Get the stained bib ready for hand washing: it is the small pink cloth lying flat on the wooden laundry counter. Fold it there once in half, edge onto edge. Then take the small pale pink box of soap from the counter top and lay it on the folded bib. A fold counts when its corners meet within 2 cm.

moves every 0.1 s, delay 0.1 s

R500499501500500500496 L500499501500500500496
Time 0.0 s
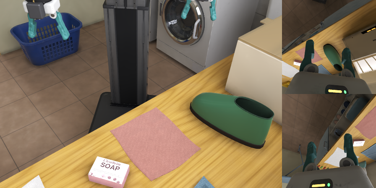C541 R441592412500600500599500488072e431501481 L544596447500600500599500488072e533482494

R507498500498498500500 L499497492498498500500
R518496499496495499490 L498494479495496499489
R533493498493490498500 L497491462492493498500
R547490496489487497482 L497488448490490498484
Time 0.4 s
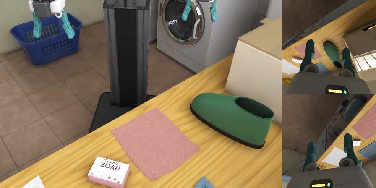C541 R446591412501600496600499493072e433501481 L543595441501600496600499492063e532482493

R555489495488485496500 L497485440488488498500
R558487494487484496475 L496484437486488498493
R559487494487483497500 L496484436486487498500
R559487494486483496489 L495484436486487498493
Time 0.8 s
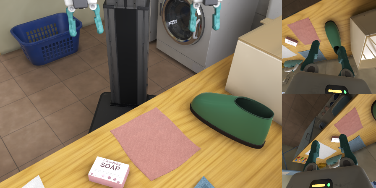C541 R469586408508598480599495516047e439498484 L542589415505598479600496509047e530486486

R559488495486483496500 L495484437486488497500
R559488495487483496493 L495483436486488497493
R558487495487484496500 L496483437486488497500
R556488495487484496497 L496484438486488497497
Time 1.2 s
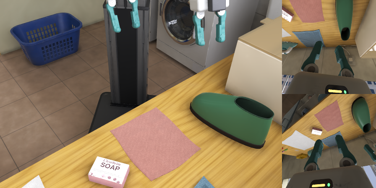C541 R495581405519592465591496541033e447499484 L540583388513592464596497528033e524494476

R547489496489487497500 L496486447488489498500
R534492498492490498500 L497489460490492498500
R519494500495494498500 L498492477493495499500
R507497501
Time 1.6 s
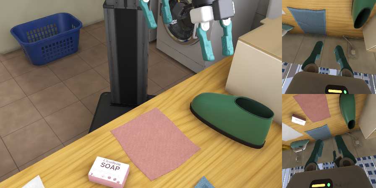C541 R513578403529586457583500556030e454502484 L538578368521586453591500541030e519506467

hold
hold
L499499501
hold
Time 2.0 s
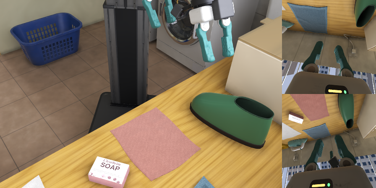C541 R514578403530585456582500557030e454502483 L538577367522585452591500542030e519508466

hold
R498498502
hold
hold
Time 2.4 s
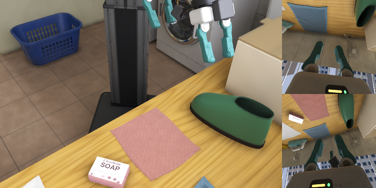C541 R514577403530585456582500557030e454502483 L538578366522585452591500542030e519508466

hold
hold
R499501501 L499500502
R499504502e498507498 L499503502e500507499
R498508502e498512498 L499508502e500513499
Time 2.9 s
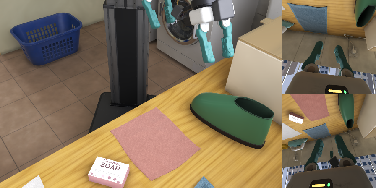C541 R514578403530585456582500557030e454502483 L538578366522585452591500542030e519508466

R498513502e499517499 L499513501e501518499
R499517501e500520499 L499517501e501521499
R499522501e500524498 L499522502e500524498
R499526501e501526498 L499526502e500526498
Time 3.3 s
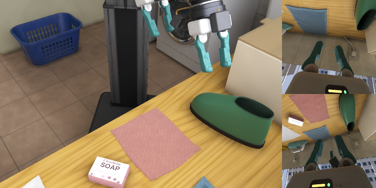C541 R513585403530585456582500557030e454508483 L538585366522585452591500542030e519514466

R499526501e501526498 L499526501e500527498
R499523502e500525498 L499523501e500526498
R499520502e500523499 L499519502e500524499
R499521502e500524499 L499521502e500524499
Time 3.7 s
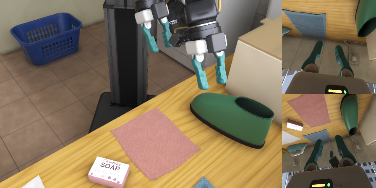C541 R513596403530585457582500557030e454518483 L538596366522585452591500542030e519524466

R499520501e500524499 L499520502e500524499
R499520501e500524499 L499520501e500524499
R499521501e500524499 L499521501e500524499
R499520501e500523499 L499520502e501523499
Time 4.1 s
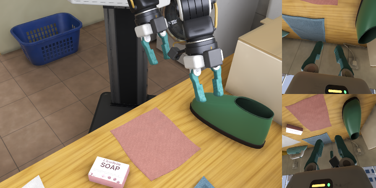C541 R513605403530585456582500557030e454528483 L538605366522585452591500542030e519533466

R499521501e500523499 L499520502e501523499
R499520502e500522499 L499519501e500523499
R499519502e499522499 L499519501e500523499
R499519501e499522499 L499519501e500523499
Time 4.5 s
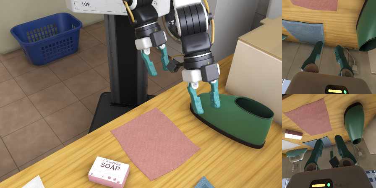C541 R513614403530585456582500557030e454537483 L538614366522585452591500542030e519542466

R499520501e500523499 L499520502e500523499
R499520501e500523499 L499520502e500523499
R499519501e500523499 L499519501e500523499
R499520501e500523499 L500520501e500524499
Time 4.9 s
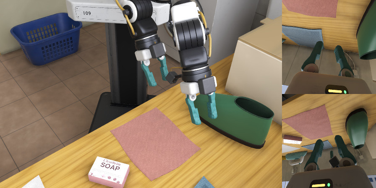C541 R513623403530585456582500557030e454546483 L538623366522585452591500542030e519551466

R499521502e500523499 L500520502e500524499
R500521502e500523499 L499520502e501524499
R499520501e500523499 L499519501e501524499
R499519501e500523499 L499519501e500523499
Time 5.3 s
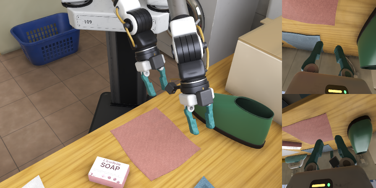C541 R514632403530585456582500557030e454555483 L538632367522585452591500542030e519560466

R499517501e499522499 L499518501e500523499
R499514501e499520500 L499514501e500521500
R499509501e499514500 L499508501e501514500
Re500508499 L499503502e501508500
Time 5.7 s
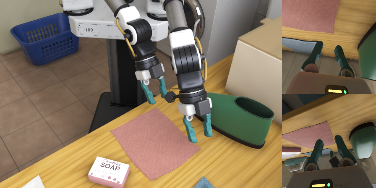C541 R513639403530585456582500557030e454563483 L538640366522585452591500542030e519569466

hold
hold
hold
hold
R499508502 L499507501
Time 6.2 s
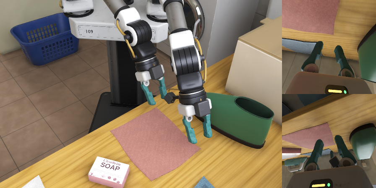C541 R513640403530585456582500557030e454565483 L538640367522585452591500542030e519570466

R499516502 L499515502
R499518502 L499518502
R500516502 L500517502
R499513502 L499513502
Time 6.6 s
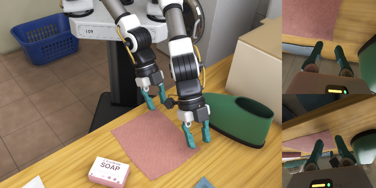C541 R513646403530585457582500557030e455567482 L538646367522585452591500542030e519572465

R499510501500500500493 L499509501500500500492
R497506500 L497505500
R496503499500500500485 L496502500500500500485
R495503497 L495502499
